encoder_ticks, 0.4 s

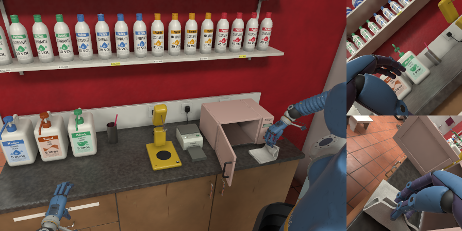R joints 46 121 -91 107 -20 44 72, 230 -778 945, 4 4 -100, 68 73 5, 3, tips 14 29 144, 24 47 143, 6 47 143, -11 42 138. L joints 40 20 -25 66 109 -45 -76, 938 119 926, 42 -64 -65, -35 54 -76, 116, tips 15 27 139, 23 -111 142, 6 -111 142, -10 -112 137. Torso joints 475. Camera 176 569 1821, 42 -76 -50, -87 -49 3
2574,3425,1014,3264,1819,2554,2870,3,14,29,144,24,47,143,6,47,143,-11,42,138,2504,2274,1761,2794,3287,1535,1181,116,15,27,139,23,-111,142,6,-111,142,-10,-112,137,475

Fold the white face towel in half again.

2653,3411,919,3189,1876,2628,2778,0,15,41,144,22,39,140,6,43,141,-11,42,138,2505,2273,1761,2792,3288,1535,1179,116,15,27,139,23,-111,142,6,-111,142,-10,-112,137,476
